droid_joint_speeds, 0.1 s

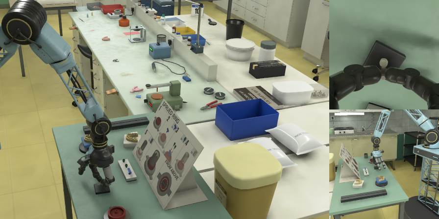R joints 56 40 19 121 -31 24 -106, 477 -354 890, 0 0 -100, -7 100 0, 4, tips 0 -16 158, 30 107 170, 0 11 160, -30 108 170. Torso joints 581. Camera -193 -1585 1974, 55 69 -47, 79 -61 3

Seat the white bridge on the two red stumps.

[-0.01, -0.08, 0.01, 0.01, 0.11, 0.05, 0.13, 1.00, 0.000, 0.000, 0.000, 0.000, 0.000, 0.000, 0.000, 0.000, 0.000, 0.000, 0.000, 0.000, 0.001]
